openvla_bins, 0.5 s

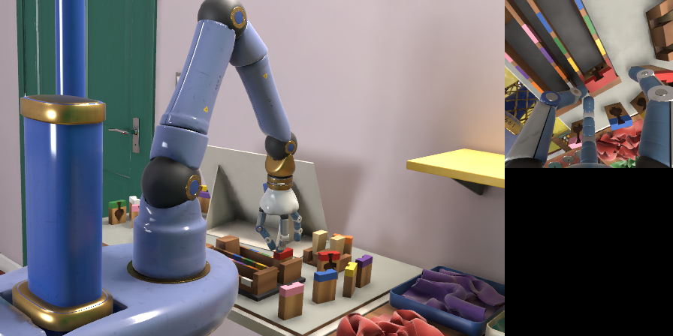R 62 185 1405, -1 96 30, 97 8 -22, 48, tips 0 -12 147, 63 36 147, -10 6 146. Base. Camera 574, 6 -98 -20

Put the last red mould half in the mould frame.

180 118 149 112 182 149 86 128 128 128 128 128 128 128 128 128 128 128 128
